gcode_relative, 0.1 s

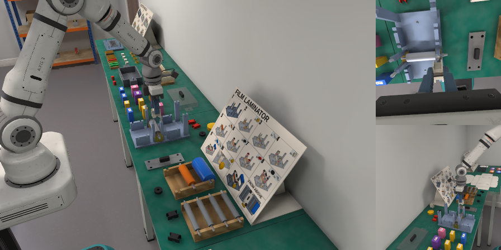R 535 146 165, 0 0 -100, -10 -99 0, 18. Base. Camera 205 -889 789, 35 76 -55, 90 -43 -3

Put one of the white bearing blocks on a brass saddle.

G91 G1 X0.2 Y-0.4 Z-2.1 A0.0 B0.0 C0.0 S10.3
